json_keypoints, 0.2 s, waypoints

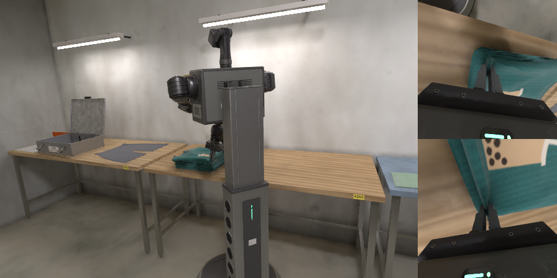R 537 -188 91, 19 16 -97, 72 64 25, 7. L 401 -35 92, 19 16 -97, 73 64 25, 7. Base. Camera -1243 640 646, 90 -36 -23, -39 -92 -6
{"right": {"points": [514.7, -207.9, 207.6, 527.1, -197.2, 87.9, 546.8, -179.7, 94.6]}, "left": {"points": [379.1, -54.3, 207.9, 411.2, -26.5, 94.9, 391.7, -43.7, 88.3]}, "base": [0.0, 0.0, 0.000]}

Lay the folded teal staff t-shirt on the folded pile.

{"right": {"points": [515.0, -208.1, 207.8, 527.0, -197.4, 88.1, 546.6, -180.2, 94.6]}, "left": {"points": [379.6, -54.6, 207.8, 410.8, -27.0, 94.5, 391.8, -43.7, 88.2]}}
